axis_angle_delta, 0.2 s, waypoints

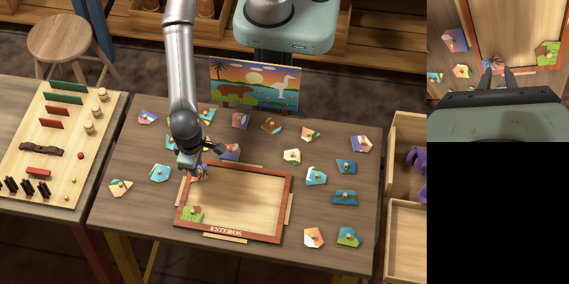R 631 -99 62, -8 4 -100, 100 -5 -8, 28. Base. Camera 1502 222 1480, -55 -17 -81, -22 97 -5

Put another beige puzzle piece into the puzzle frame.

position: -3.2 -0.5 0.0; rotation: 0.18 0.13 0.98 8.7
base: 0.0 0.0 0.0
